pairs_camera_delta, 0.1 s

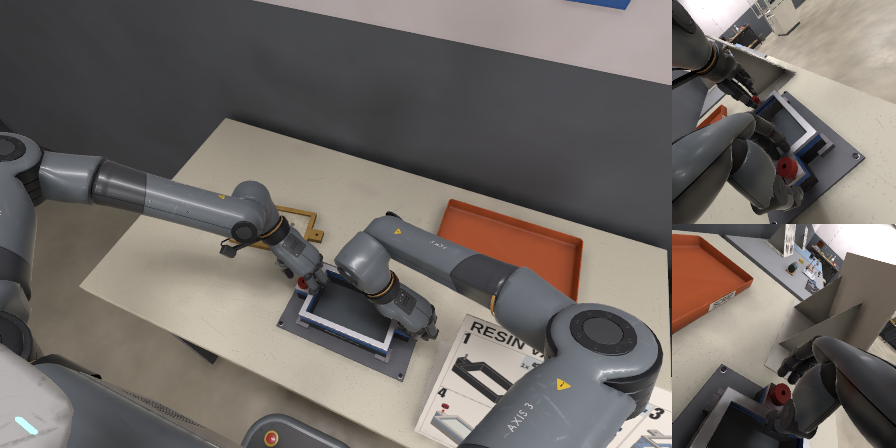R 146 198 771, 3 55 83, 87 39 -29, 46, tips 16 15 123, 26 78 125, 6 78 125, -13 41 66. L -75 124 830, 1 55 84, -87 -41 28, 46, tips 17 -15 123, 26 -79 125, 6 -78 125, -13 -40 66. Base. Camera 1699, -3 -55 -83

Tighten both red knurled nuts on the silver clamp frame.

R: position x=+1 y=+1 z=+0 rotation rx=-0.5 ry=-8.2 rz=-12.4 grip=+1 thumb thumb_x=+0 thumb_y=-1 thumb_z=+0 index index_x=+0 index_y=+0 index_z=+0 middle middle_x=+0 middle_y=+0 middle_z=+0 ring ring_x=+0 ring_y=+0 ring_z=+0 | L: position x=+1 y=+0 z=+0 rotation rx=-0.6 ry=-7.8 rz=-13.3 thumb thumb_x=+0 thumb_y=+0 thumb_z=+0 index index_x=+0 index_y=+0 index_z=+0 middle middle_x=+0 middle_y=-1 middle_z=+0 ring ring_x=+0 ring_y=+0 ring_z=+0 | base forward=+0 left=+0 turn_left=+0.0
